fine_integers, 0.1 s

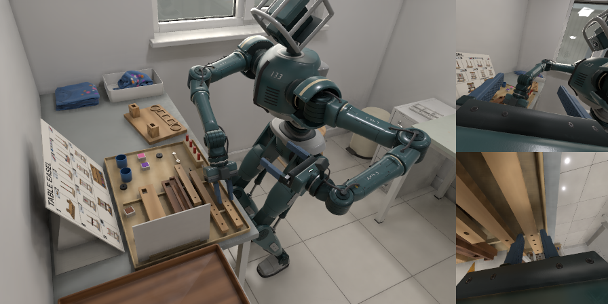R 396 258 45, -1 50 -87, -100 0 0, 33. L 302 380 303, 34 -93 14, -94 -34 0, 110. Base. Camera 779 981 876, -37 -70 -61, -90 42 6
39610,25837,4460,-19333,19266,5197,3297,30153,38022,30255,13398,-9410,15377,11000,0,0,0

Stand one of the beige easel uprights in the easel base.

39669,25821,3249,-19310,19291,5179,3297,30147,38028,30254,13397,-9409,15377,11000,-3,4,1
